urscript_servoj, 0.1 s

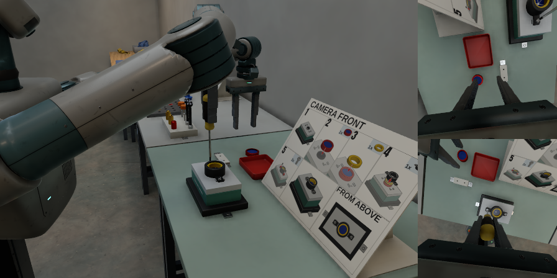R joints 115 -10 -85 78 -67 96 -111, 484 201 231, 0 0 -100, 35 -93 1, 29. L joints 103 55 -89 93 98 -101 -36, 614 395 138, 0 0 -100, -96 -26 0, 56. Torso joints 604. Base. Camera 449 -660 511, 3 93 -37, 100 -4 -1
servoj([2.0032, -0.1719, -1.4794, 1.3568, -1.1641, 1.6720, -1.9360]) # right
rq_move(197) # right
servoj([1.8006, 0.9660, -1.5569, 1.6287, 1.7116, -1.7658, -0.6262]) # left
rq_move(144) # left
set_torso([0.604])
set_base([0.000, 0.000, 0.0000])

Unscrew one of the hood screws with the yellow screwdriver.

servoj([2.0658, -0.1659, -1.5579, 1.3559, -1.0847, 1.6014, -1.3166]) # right
rq_move(216) # right
servoj([1.8011, 0.9648, -1.5570, 1.6269, 1.7117, -1.7669, -0.6269]) # left
set_base([0.000, 0.000, 0.0004])
